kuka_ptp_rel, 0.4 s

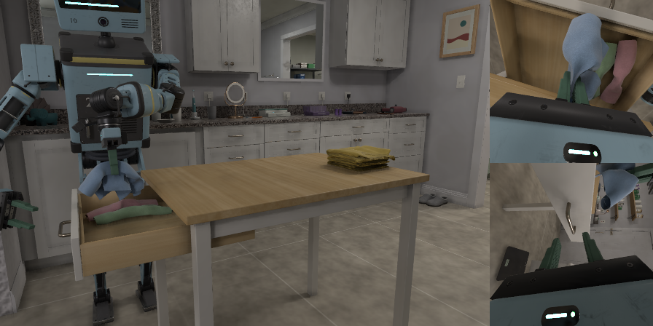R joints 36 39 -26 69 141 -43 -31, 543 -286 698, 64 74 -20, -1 26 97, 42. L joints 97 -7 -75 51 54 -85 146, 607 -57 822, 19 1 -98, -98 0 -19, 6. Torso joints 406. Base. Camera 1630 -150 1017, -87 45 -18, 46 89 -1

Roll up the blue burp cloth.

L: PTP_REL {A1 2.59, A2 2.43, A3 1.32, A4 5.00, A5 3.51, A6 -5.26, A7 1.23}
L: GRIP(7.0)
